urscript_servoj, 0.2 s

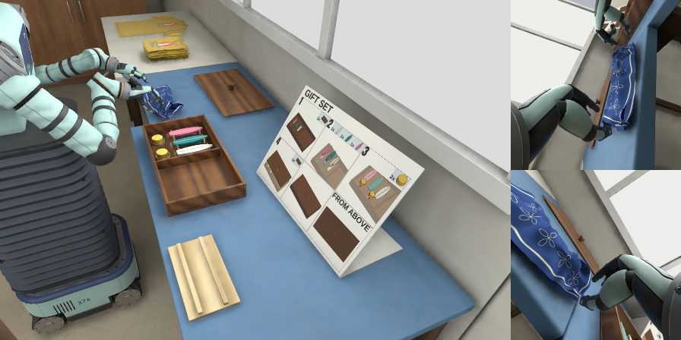R joints 40 15 -62 114 10 -115 98, 451 6 54, 47 -13 -87, 88 13 46, 20, tips 13 16 105, 13 61 106, 5 37 62. L joints -6 31 -2 129 53 -45 -23, 439 239 54, 62 -3 -79, -58 66 -48, 19, tips 13 -16 105, 12 -61 105, 6 -36 62. Torso joints 226. Base. Camera 295 -1203 677, 33 71 -62, 91 -41 2
servoj([0.6949, 0.2652, -1.0816, 1.9860, 0.1700, -2.0132, 1.7054]) # right
rq_move(193) # right
set_thumb([0.013, 0.016, 0.105]) # right
set_index([0.013, 0.061, 0.106]) # right
set_middle([0.005, 0.037, 0.062]) # right
servoj([-0.1024, 0.5458, -0.0301, 2.2508, 0.9319, -0.7917, -0.3938]) # left
rq_move(193) # left
set_thumb([0.013, -0.016, 0.105]) # left
set_index([0.012, -0.061, 0.105]) # left
set_middle([0.006, -0.036, 0.062]) # left
set_torso([0.226])
set_base([0.000, 0.000, 0.0000])

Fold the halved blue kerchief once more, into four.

servoj([0.6838, 0.2477, -1.0016, 2.0120, 0.2530, -1.9985, 1.7053]) # right
rq_move(196) # right
set_thumb([0.013, 0.017, 0.105]) # right
set_index([0.013, 0.060, 0.106]) # right
servoj([-0.0185, 0.6827, -0.0437, 2.2361, 1.0851, -0.8956, -0.3336]) # left
rq_move(197) # left
set_thumb([0.013, -0.018, 0.105]) # left
set_base([0.000, 0.000, 0.0001])
